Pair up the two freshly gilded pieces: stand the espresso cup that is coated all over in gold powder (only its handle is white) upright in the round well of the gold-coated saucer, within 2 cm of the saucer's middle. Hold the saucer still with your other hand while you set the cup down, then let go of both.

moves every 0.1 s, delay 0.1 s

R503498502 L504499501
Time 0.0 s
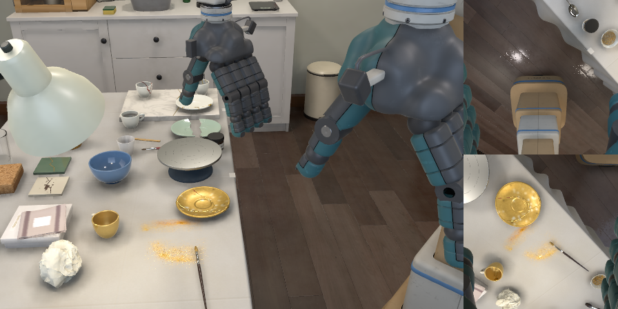C529 R490598478500600501575500434156t500404681i543593684m514593684r486593684l457593684e540480523 L539570357500600501425499566156t500597680i543407683m514407683r486407683l457407683e612533385

R502500502499502499500t500504500i500495500m500495500r500495500l500495500
R499502503497505498500
R496507504494509496500t500504500
R493512505491514493500t500504500i500496500m500496500r500496500l500496500
R494518507488518491500i500496500m500496500r500496500l500496500
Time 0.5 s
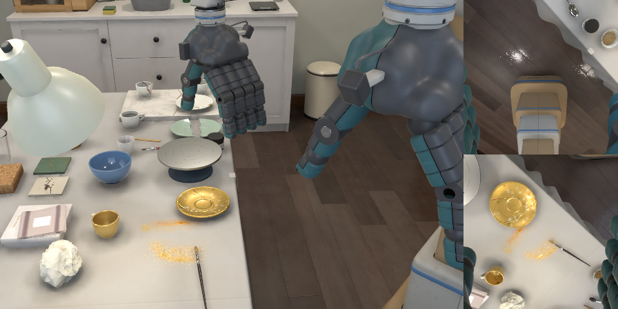C529 R489601479505600494568492427154t500408681i543588684m514588684r486588684l457588684e539483524 L539570356500600501425499566156t500597680i543407683m514407683r486407683l457407683e612532385

R496522507484520491500t500503500i500496500m500496500r500496500l500496500
R499523507482522491500t500503499
R502522507482524492500t500499500i500501500m500501500r500501500l500501500
R505519506483525493500t500504501i500499500m500499500r500499500l500499500
R507517506483525494500t500501500
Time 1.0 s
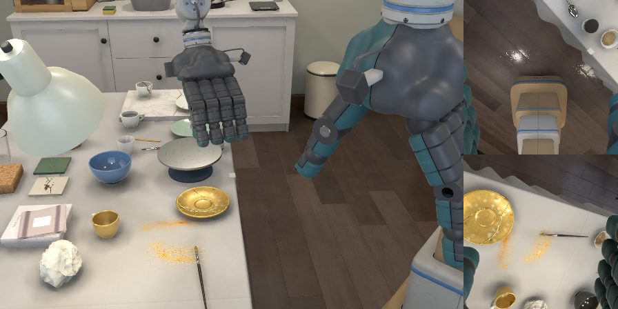C529 R486616481512590457526456414147t500411681i543584684m514584684r486584684l457584684e532498539 L539570357500600501425500566156t500597680i543407683m514407683r486407683l457407683e612533385

R507514506483525495500t500504501
R507512506484526495500t500510503i500497501m500497501r500497501l500497501 L505499502
R506510506486527495500t500516503i500494501m500494501r500494501l500494501
R506510506488527496500t500513503i500495501m500495501r500495501l500495501e510524533
R506509506489528496500t500495497i500502499m500502499r500502499l500502499e511522529
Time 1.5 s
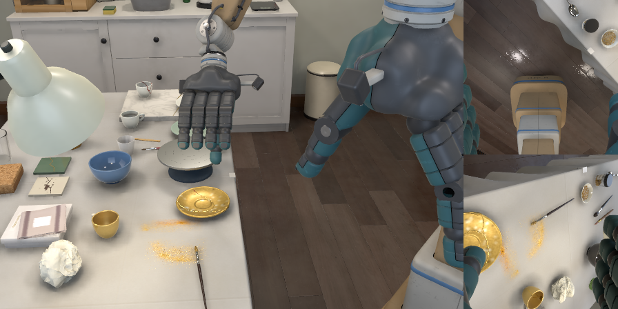C529 R486624482495575434484434426132t500422684i543580685m514580685r486580685l457580685e534509555 L539570357500600501425500566156t500597680i543407683m514407683r486407683l457407683e612533385

R506508507491529494500e510519524
R507508508494529492500e513523526
R506509507496528491500e517533531
R505511507498528489500e518540529
R504513506499528487500i500501500m500501500r500501500l500501500
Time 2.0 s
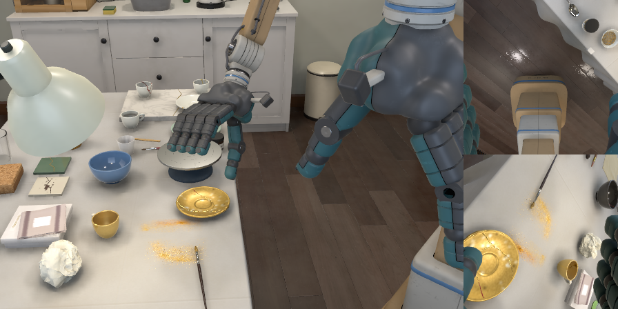C529 R486632484468569436442432456141t500415681i543582684m514582684r486582684l457582684e542524572 L539570357500600501425500566156t500597680i543407683m514407683r486407683l457407683e612532385

R505516505501526485500
R503518503503524483500t500499500
R503518501504521479500
R500517500504518477500
R497513499504516478500
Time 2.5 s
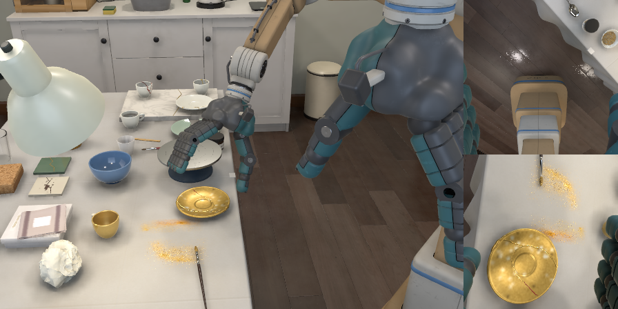C529 R485645486470585457407463491144t500414680i543583684m514583684r486583684l457583684e549556578 L539570356500600501425500566156t500597680i543407683m514407683r486407683l457407683e612532385

R496509497503513480500
R496505497502509485500
R497502498501506489500
R499499500501504494500
hold
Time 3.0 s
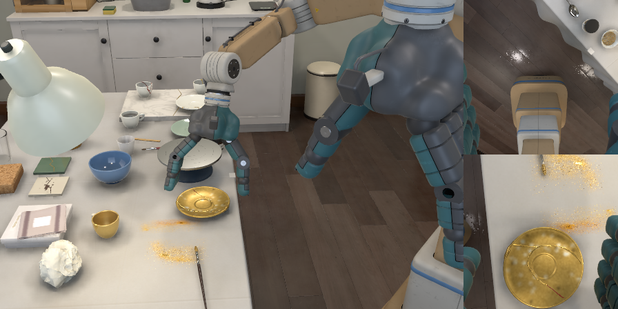C529 R483649485488592463401490506144t500413680i543583684m514583684r486583684l457583684e545569570 L539570356500600501425500566156t500597680i543407683m514407683r486407683l457407683e612533385

hold
hold
hold
hold
R501496501
R502496501
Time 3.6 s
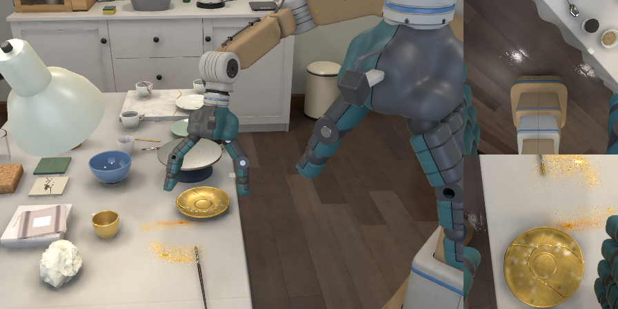C529 R483649485488592463401489507144t500413680i543583684m514583684r486583684l457583684e545569570 L539570357500600501425500566156t500597680i543407683m514407683r486407683l457407683e612533385

hold
hold
R498503501499500500500t500502500i500499500m500499500r500499500l500499500
R494509501499500499500t500502501
R492516501499500497500t500507502i500498501m500498501r500498501l500498501
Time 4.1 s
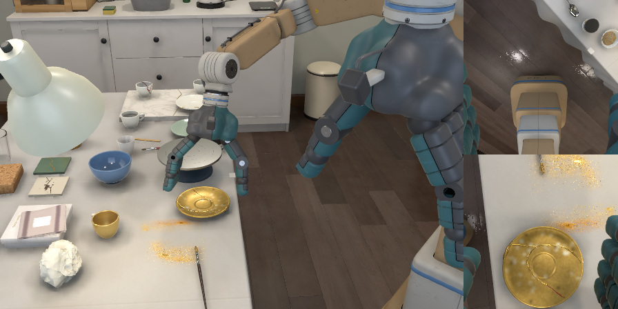C529 R481651486488592462401490507142t500414680i543583684m514583684r486583684l457583684e546572569 L539570357500600501425500566156t500597680i543407683m514407683r486407683l457407683e612533385

R494519501499500496500t500502500i500499500m500499500r500499500l500499500
R498517501t500505501i500498500m500498500r500498500l500498500
R500512501499500500500t500508502i500497501m500497501r500497501l500497501
R502509501t500498499i500500499m500500499r500500499l500500499
R502507500
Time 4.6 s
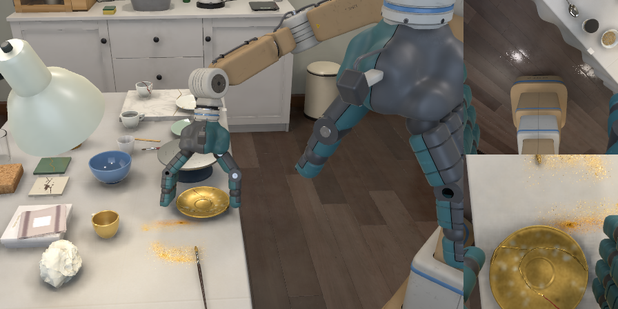C529 R479660486492592461400494506134t500420682i543580684m514580684r486580684l457580684e547580565 L539570357500600501425500566156t500597680i543407683m514407683r486407683l457407683e612533385

Ri500501499m500501499r500501499l500501499
hold
R501498501
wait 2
R501500501
R501501500
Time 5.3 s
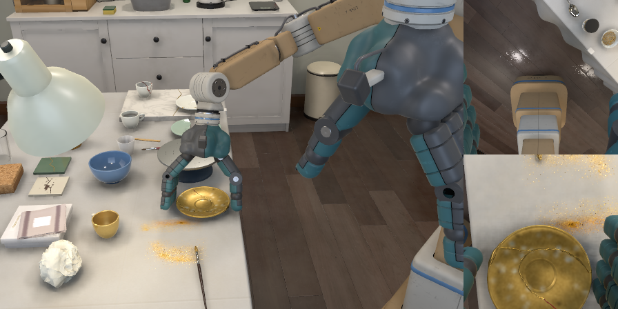C529 R479662486492592461400494507139t500416680i543581683m514581683r486581683l457581683e547583564 L539570357500600501425500566156t500597680i543407683m514407683r486407683l457407683e612533385

R501500500
R502500500
hold
R502499500500500499500
hold
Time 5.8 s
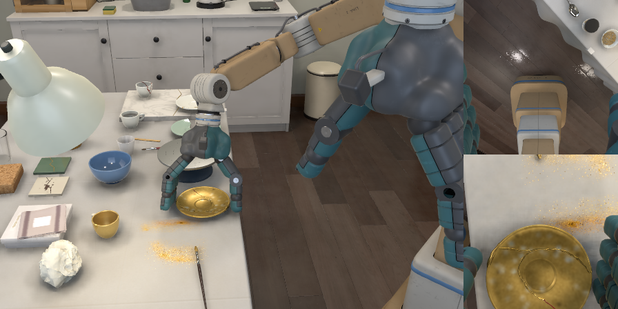C529 R479662486491592461400493507139t500416680i543581683m514581683r486581683l457581683e548583564 L539570357500600501425500566156t500597680i543407683m514407683r486407683l457407683e612532385

hold
R502499501500500502500t500503500i500496500m500496500r500496500l500497500
R502499500501500504500t500508500i500491500m500491500r500491500l500491500
R503498500501500503500t500512500i500487500m500487500r500487500l500487500
R502497500t500512500i500488500m500488500r500488500l500488500
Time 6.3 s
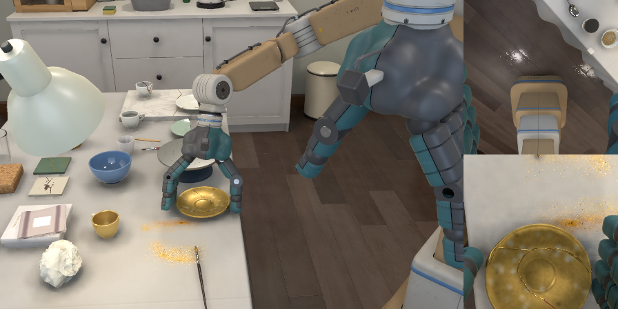C529 R479663486488592462401490507134t500418681i543578683m514578683r486578683l457578683e549583565 L539570357500600501425500566156t500597680i543407683m514407683r486407683l457407683e612533385

Rt500501500i500501500m500501500r500501500l500501500
Rt500504502i500503501m500503501r500503501l500503501
Rt500510503i500500501m500500501r500500501l500500501
R502497500t500513503i500497501m500497501r500497501l500497501
R502494500t500514502i500494501m500494501r500494501l500494501
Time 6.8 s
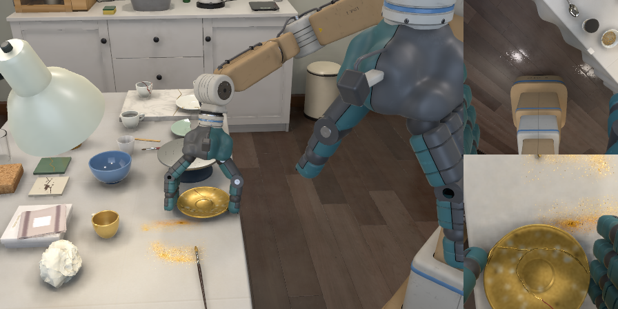C529 R480663486488592463401490507123t500424681i543573684m514573684r486573684l457573684e549583565 L539570357500600501425500566156t500597680i543407683m514407683r486407683l457407683e612533385

R501489501l500493500
R501483500r500493501l500493501
R502479500
R502481501
R501485501
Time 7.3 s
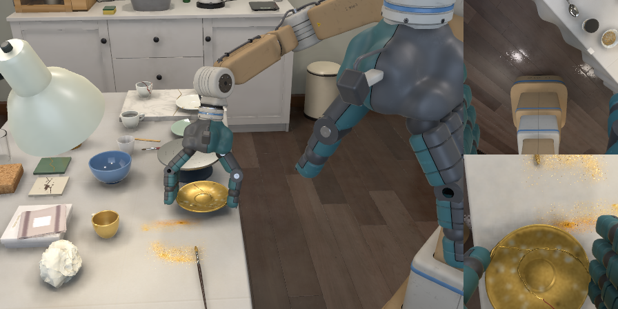C529 R480657486488592463401489507120t500426682i543572684m514572684r486572684l457572684e547578567 L539570357500600501425500566156t500597680i543407683m514407683r486407683l457407683e612533385

R501492501
hold
hold
hold
R504494495500499501500 L503503504502501502500t500497500i500503500m500503500r500503500l500503500
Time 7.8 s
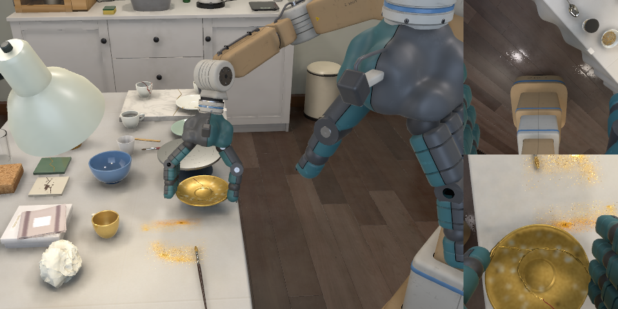C529 R480654486488592463401490507120t500426681i543572684m514572684r486572684l457572684e546575568 L539570357500600501425500566156t500597680i543407683m514407683r486407683l457407683e612533385

R507491488500497501500 L500508506505502504500t500491500i500509500m500509500r500509500l500509500
R511487478500494500500 L497514508509502505500t500488500i500512500m500512500r500512500l500512500
R515485471501492500500 L494519510512503507500t500489500i500512500m500512500r500512500l500512500
R519481463501491500500 L491527515515504510500t500490500i500511500m500511500r500511500l500511500
R522479457500489500500 L490532518518505513500t500490500i500511500m500511500r500511500l500511500
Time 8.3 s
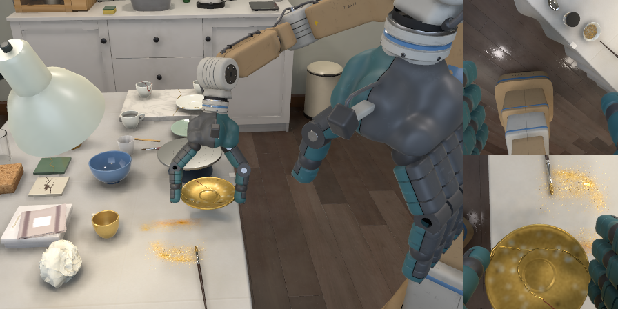C529 R485649475491592462401489497120t500426681i543572684m514572684r486572684l457572684e545578565 L535577360492598516429483568139t500585681i543420684m514420684r486420684l457420684e613536383

R523477454500488500500 L491535521520506515500t500490500i500511500m500511500r500511500l500511500
R524477454500488500500 L492536523520505515500t500490499i500511500m500511500r500511500l500511500
R524476454500488500500 L494537526520505516500t500491499i500511500m500511500r500511500l500511500
R524476454500488500500 L496536528520505517500t500491499i500511500m500511500r500511500l500511500
R524476453500488500500 L499537529520505517500t500490500i500511500m500511500r500511500l500511500
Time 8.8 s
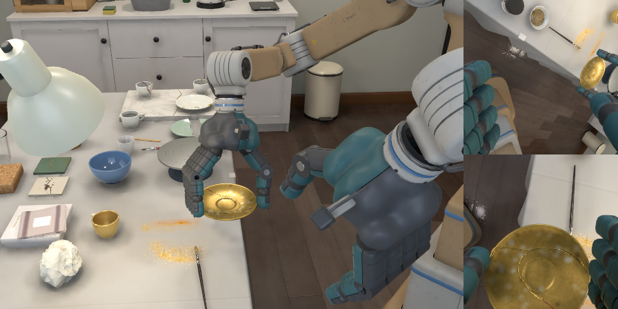C529 R497638450499592461404489475120t500426681i543572684m514572684r486572684l457572684e541590548 L529597373471581550445443561110t500572681i543436684m514436684r486436684l457436684e619557378

R524477453500488500500 L501536530519504517500t500489500i500511500m500511500r500511500l500511500
R524477454500489500500 L502535531518503517500t500488500i500511500m500511500r500511500l500511500
R524477456500489500500 L503534531517502517500t500489500i500512500m500512500r500512500l500512500
R521479462500490500500 L504529528515501515500t500489500i500512500m500512500r500512500l500512500
R518483468500492500500 L503524524512501512500t500489500i500512500m500512500r500512500l500512500
